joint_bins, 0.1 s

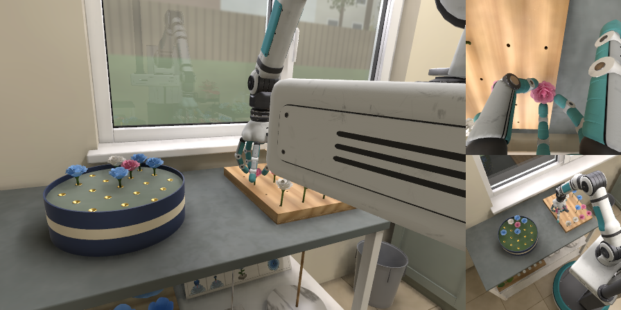R joints 18 48 101 2 29 -45, 575 -165 83, 4 0 -100, 91 42 4, 39, tips 0 -28 147, 113 -37 129, 17 22 147, -16 22 147, -111 -36 131. Torso joints 767. Base. Camera 8 370 347, 76 -59 -28, -61 -79 3

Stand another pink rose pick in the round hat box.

128 128 128 128 128 128 37 128 128 128 126 128 129 128 128 128 128 128 128 130 129 130 128 128 128 128
